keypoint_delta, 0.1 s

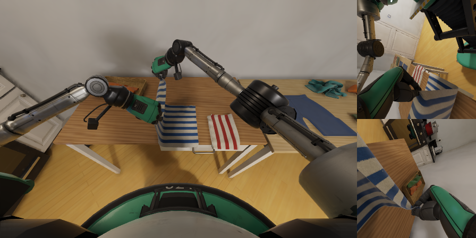R -89 375 562, 0 88 47, -100 0 -1, 0, tips 13 40 126, 16 53 126, 6 45 63, -10 43 56, -22 42 51. L -88 380 279, 20 90 39, -89 0 46, 0, tips 8 -44 124, 18 -47 124, 6 -45 63, -10 -43 56, -22 -42 51. Base. Head 0 52. Camera 1437, 0 80 60, 100 0 0

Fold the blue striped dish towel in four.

R501500500504500500495500500t504523492i504478490m500500500r500499500l501499500 L501499501499501497499501497t509482493i501515493m500500500r500500500l500500500 B500500500 E500500
